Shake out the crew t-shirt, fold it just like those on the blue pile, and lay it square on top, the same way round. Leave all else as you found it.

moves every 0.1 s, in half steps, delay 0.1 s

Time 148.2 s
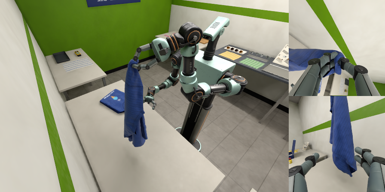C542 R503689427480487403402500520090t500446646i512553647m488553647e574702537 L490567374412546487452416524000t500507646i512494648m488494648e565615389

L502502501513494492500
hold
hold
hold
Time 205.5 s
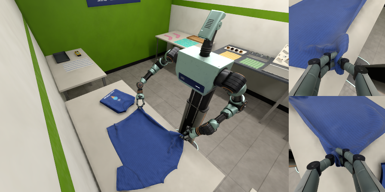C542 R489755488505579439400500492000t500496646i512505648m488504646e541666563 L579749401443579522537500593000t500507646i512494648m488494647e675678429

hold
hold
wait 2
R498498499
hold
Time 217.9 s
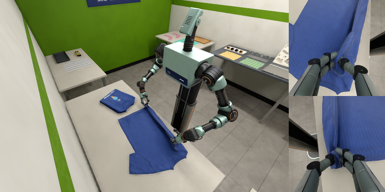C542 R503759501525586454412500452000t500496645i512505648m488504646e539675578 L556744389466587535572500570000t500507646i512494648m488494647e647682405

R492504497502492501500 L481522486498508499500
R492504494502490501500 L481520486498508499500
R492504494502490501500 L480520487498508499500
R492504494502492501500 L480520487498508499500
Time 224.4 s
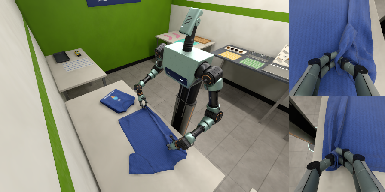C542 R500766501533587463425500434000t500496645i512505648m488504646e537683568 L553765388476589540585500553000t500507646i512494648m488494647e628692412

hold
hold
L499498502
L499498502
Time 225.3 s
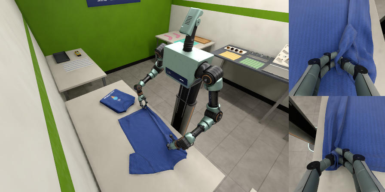C542 R500766501533587463425500434000t500496645i512505648m488504646e537683568 L553763389476589539585500552000t500507646i512494648m488494647e629692412

R508492503500498500500 L534456518495500496500
R508490503 L536456519495500496500
R508490503 L534456518
R508492503 L534458518497502498500
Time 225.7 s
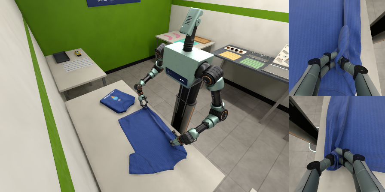C542 R501764501533587463426500433000t500496645i512505648m488504646e538682570 L560755392477591536585501552000t500507646i512494648m488494647e639688413

R506492502 L534466521497504498500
R505492504 L538476523497504498500
R506492505 L538484526498506499500
R506492505 L540484527498506499500
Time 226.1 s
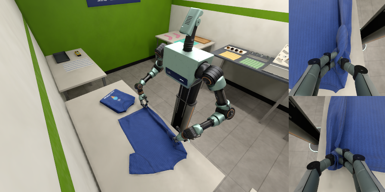C542 R502763502533587463426500433000t500496645i512505648m488504646e538681571 L567749397480592534587501550000t500507646i512494648m488494647e648683412

R505492504 L540484527498506499500
R505494504 L539484524498506499500
R506494505 L539484524498508499500
R506494505 L538486526498508499500
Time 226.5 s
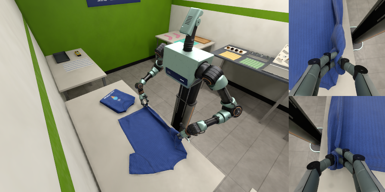C542 R503762503533587463426500433000t500496645i512505648m488504646e538679573 L575746402482592534589501546000t500507646i512494648m488494647e657676411

R504494505 L541494528500508500500
R504494505 L542502527500510500500
R505494504 L544508528500514500500
R505496504 L544510531500514500500
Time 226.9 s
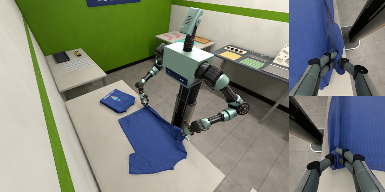C542 R504761503533587463426500433000t500496645i512505648m488504646e538678574 L582746406484593534591501541000t500507646i512494648m488494647e663670411

R505496504 L544510531500514500500
R504496505 L543510530500514500500
L536514525500512500500
R502498501 L530518523500512500500
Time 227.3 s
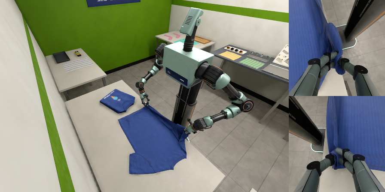C542 R505760504533587463426500433000t500496645i512505648m488504646e538677575 L592749413488593536595501530000t500507646i512494648m488494647e669664414

R502500501 L527520520501512498500
R503500502 L527522520501512498500
L529522522500510500500
R502498501 L526520519500510500500
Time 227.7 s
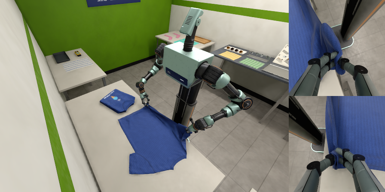C542 R506760504533587463426500433000t500496645i512505648m488504646e539677576 L598753417491592537597500523000t500507646i512494648m488494647e670664420

L516512512500508500500
L506504505
hold
hold
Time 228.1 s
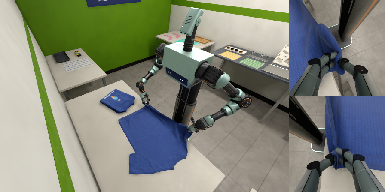C542 R506760505533587463426500433000t500496645i512505648m488504646e539677576 L600755419492592537598501519000t500507646i512494648m488494647e670664422

hold
hold
hold
hold
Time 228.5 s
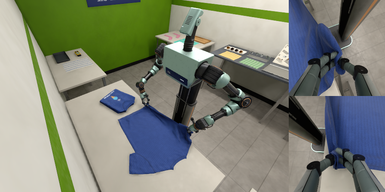C542 R506760505533587463426500433000t500496645i512505648m488504646e539677576 L600755419492592537598500520000t500507646i512494648m488494647e670664422

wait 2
L489494492500496500500
L476488485500490500500
R498500499 L470484480500488500500
R497500498 L470484480500488500500
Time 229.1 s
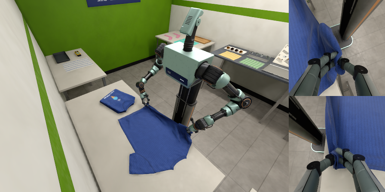C542 R506760505533587463426500433000t500496645i512505648m488504646e539677576 L597754417491593537597500524000t500507646i512494648m488494647e669665420

L470484480498488499500
R498498499 L470486480498488499500
R498500499 L470486480500488500500
R497500498 L470488477500490500500
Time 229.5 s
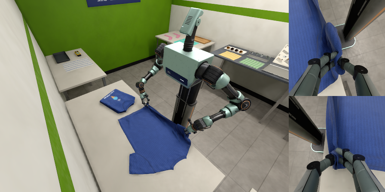C542 R505760504534587463426500433000t500496645i512505648m488504646e539677575 L592751413489593535595500531000t500507646i512494648m488494647e667667417

R497500498 L470488477500490500500
R497500498 L467488478500490500500
R497500498 L468490479500490500500
R497502498 L467490478500490500500
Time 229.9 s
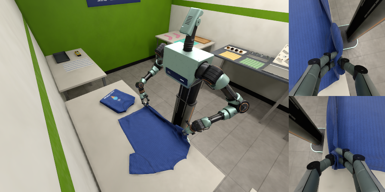C542 R505760504533587463426500433000t500496645i512505648m488504646e538678575 L584748408486593534592500539000t500507646i512494648m488494647e663671414

L467488478500490500500
R498500499 L468490479500492500500
R497500498 L468496479502494501500
R495502496 L470502480502494501500
